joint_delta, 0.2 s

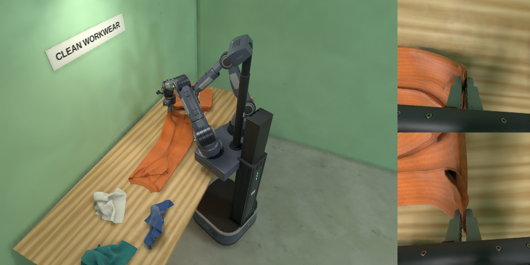R joints -40 39 -7 110 -17 44 29, 367 1 977, 0 0 -100, 34 -94 0, 6. L joints -27 53 -17 75 -7 59 39, 555 70 979, 0 0 -100, 34 -94 0, 6. Torso joints 580. Base. Camera -703 1010 2184, 52 -52 -68, -71 -71 -1

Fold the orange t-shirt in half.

R484492507487508527511501 L501476497511496513493501 B500500500
